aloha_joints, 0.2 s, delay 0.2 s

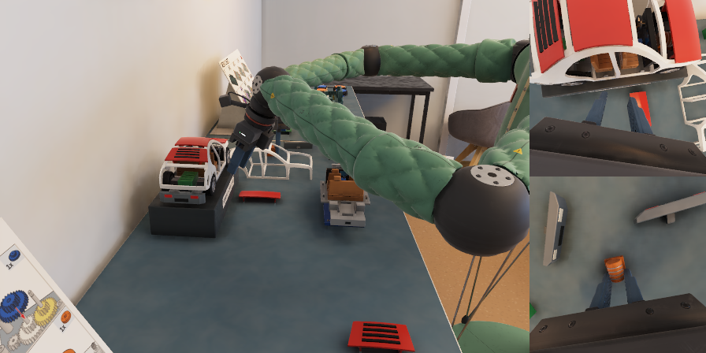R joints 85 25 -90 90 -95 87 -44, 826 3 873, 0 0 -100, -95 -32 0, 22. L joints 69 67 -64 113 70 -79 36, 785 403 967, 42 -6 -91, -14 -99 0, 36. Torso joints 606. Camera 418 1312 1336, 29 -88 -38, -95 -32 1
[1.209, 1.162, -1.116, 1.967, 1.219, -1.375, 0.631, 0.33, 1.488, 0.435, -1.578, 1.574, -1.654, 1.527, -0.760, 0.20, 0.606]

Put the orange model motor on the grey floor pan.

[1.209, 1.163, -1.116, 1.967, 1.219, -1.375, 0.632, 0.33, 1.511, 0.438, -1.563, 1.581, -1.633, 1.551, -0.757, 0.00, 0.606]
